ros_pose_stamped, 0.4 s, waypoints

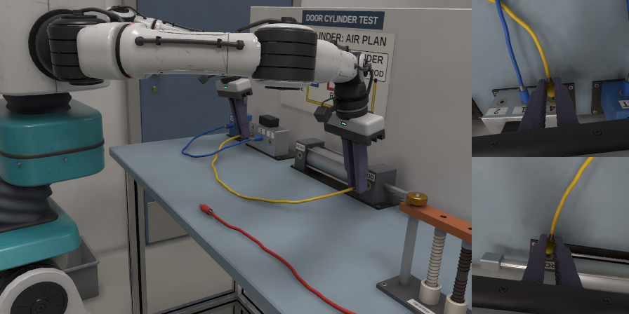R 577 -388 52, 23 -3 -97, 15 99 0, 14. L 646 88 52, 22 -13 -97, 15 98 -10, 14. Base. Camera -211 -951 404, 59 75 -30, 79 -62 3
right_pose: {position: {x: 0.5773, y: -0.3878, z: 0.0524}, orientation: {x: 0.072, y: 0.990, z: -0.009, w: 0.118}}
right_gripper: {position: 0.0135}
left_pose: {position: {x: 0.6456, y: 0.0877, z: 0.0522}, orientation: {x: 0.067, y: 0.990, z: -0.058, w: 0.113}}
left_gripper: {position: 0.0135}
base: {forward: 0.0000, left: 0.0000, turn_left: 0.000}

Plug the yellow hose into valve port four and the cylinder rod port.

right_pose: {position: {x: 0.5901, y: -0.3893, z: 0.0525}, orientation: {x: 0.072, y: 0.990, z: -0.008, w: 0.122}}
right_gripper: {position: 0.0000}
left_pose: {position: {x: 0.6580, y: 0.0854, z: 0.0524}, orientation: {x: 0.067, y: 0.989, z: -0.059, w: 0.116}}
left_gripper: {position: 0.0000}
